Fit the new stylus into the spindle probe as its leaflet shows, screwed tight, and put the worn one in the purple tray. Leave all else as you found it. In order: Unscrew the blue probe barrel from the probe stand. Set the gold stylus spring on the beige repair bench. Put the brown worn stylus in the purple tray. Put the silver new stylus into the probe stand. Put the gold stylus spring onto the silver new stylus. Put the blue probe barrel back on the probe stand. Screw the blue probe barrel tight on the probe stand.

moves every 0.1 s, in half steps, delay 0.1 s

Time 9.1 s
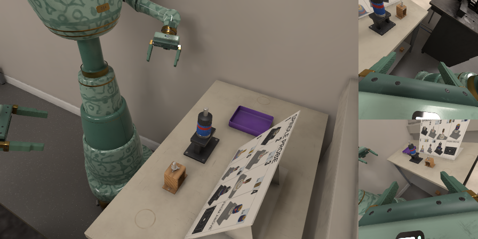C542 R410626375587541527526507404110e337572420 L482644500480560422402490518110e436596585

hold
R502498501
R506498500503502499500
R515496499505506498500
R526494499510508497500
R537490499515512495500e509504499
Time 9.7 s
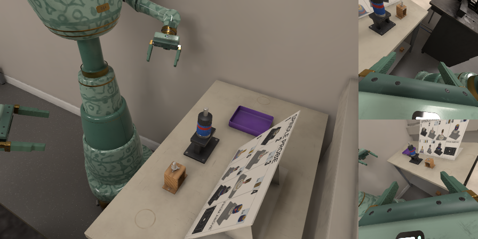C542 R413625375588539526524510403110e338573421 L482644499480560422402490518110e436596585

R545488500520516493500e511506500
R554486499524518492500e516510502
R563482498530520490500e520512503
R569476498535524487500e522514504
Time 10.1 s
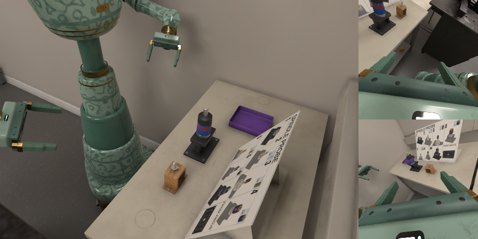C542 R422623374592532521514523404110e341574420 L482644499480560422402490518110e436596585

R577472499541526488500e526516505
R584470500548526486500e530516505
R587466501555526484500e533516504
R593462503564526484500e537516505
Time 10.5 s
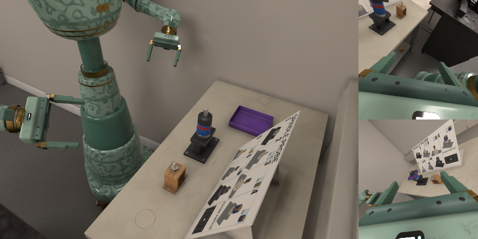C542 R442616374598515509499556417110e349578421 L482645499480560422402490518110e436596585

R595460504571526482500e540516507
R598460507578526480500e545516506
R600460512586522481500e547514505
R600462519593518482500e551514506
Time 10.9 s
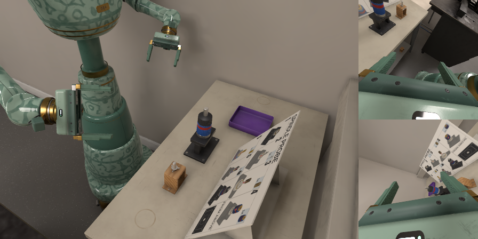C542 R463608375600500494498592461110e359581422 L482644499480560422402490518110e436596585

R602466526599516482500e553512507
R602470536604512484500e555508506
R603474550609508488500
R603480562612506491500
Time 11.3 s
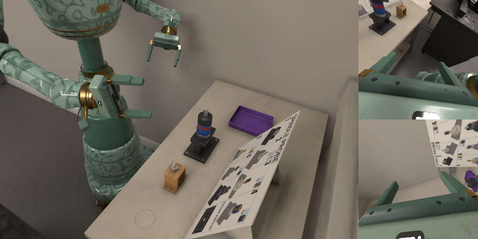C542 R486601381598496481510592537110e372583423 L482644499480560422402490518110e436596585

R600486576615504496500
R596492590616502503500
R591498603614500509500
R584502613611502518500e573482506
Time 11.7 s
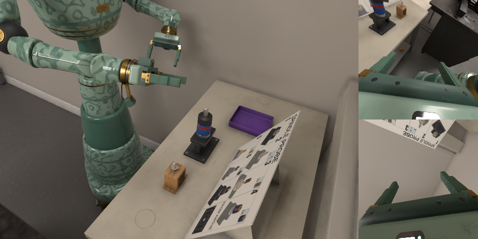C542 R508599399597512481515530594110e387582426 L482645499480560422402490518110e436596585

R571506619605504529500e573474504
R555508621595506538500e574470507
R538508619584506544500e574466507
R524506612573508551500e574462509
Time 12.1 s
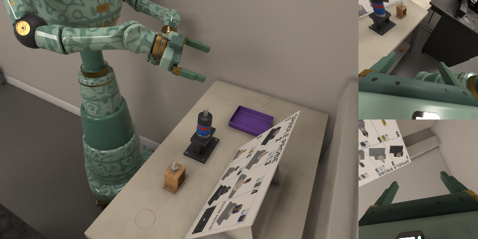C542 R522600422592538495519465592110e399578427 L482644499480560422402490518110e436595585

R509504602559510554500e571458510
R494496594547510556500e566454512
R483488585536510557500e563454515
R474484580526510555500e558452516
